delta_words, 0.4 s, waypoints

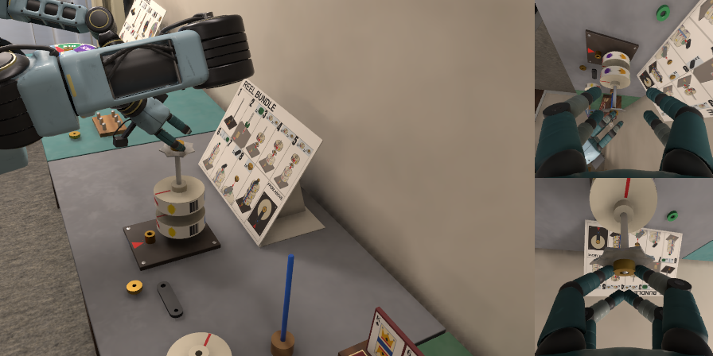R -164 492 935, 55 72 44, -62 -1 79, 23, tips 19 -19 131, 19 20 131, -19 6 127, -19 -6 127. L -281 492 1086, 48 73 -48, 71 0 71, 58, tips 18 37 131, 19 -37 131, -19 -37 131, -19 37 131. Base. Camera 768, 3 53 85, 100 -5 0

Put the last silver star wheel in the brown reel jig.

R down 13 cw 1 close 15t500513495i501477490m500494497r500507497 L right 0 open 1i500500500m500500500r500500500 B500499500
